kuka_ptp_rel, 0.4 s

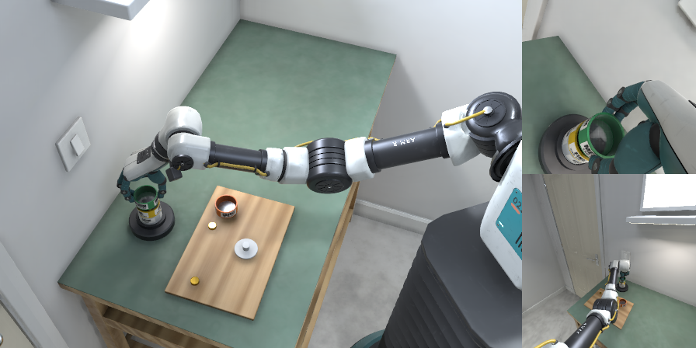R joints 54 23 53 14 -70 0, 654 -468 108, 0 0 -100, 97 -26 0, 48, tips 15 16 124, 24 80 125, 6 78 125, -10 42 56, -22 42 51. Torso joints 387. Base. Camera 661 352 1103, -21 -61 -76, -95 32 1

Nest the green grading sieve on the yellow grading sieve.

PTP_REL {A1 -0.49, A2 -0.17, A3 -0.39, A4 -0.04, A5 0.88, A6 0.05}
GRIP(33.6)
